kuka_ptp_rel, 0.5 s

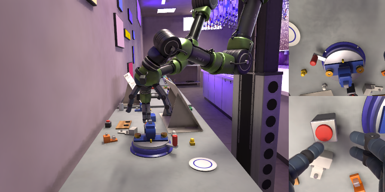R joints -31 26 56 -30 -108 -51, 529 -16 98, 0 0 -100, 20 98 0, 34, tips 0 -26 145, 12 25 147, -12 24 147. L joints 16 15 94 28 -80 136, 600 320 233, 0 0 -100, 86 -50 0, 126, tips 0 75 145, 12 -74 147, -12 -74 147. Torso joints 842. Base. Camera 782 1032 415, -23 -96 -18, -97 24 -4

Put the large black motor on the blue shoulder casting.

R: PTP_REL {A1 -0.06, A2 0.96, A3 -1.75, A4 0.09, A5 0.47, A6 0.36}
R: GRIP(34.1)
L: PTP_REL {A1 0.23, A2 0.63, A3 -1.30, A4 0.22, A5 0.31, A6 -0.39}
SET_base({forward -15.6, left -17.5, turn_left 0.02})
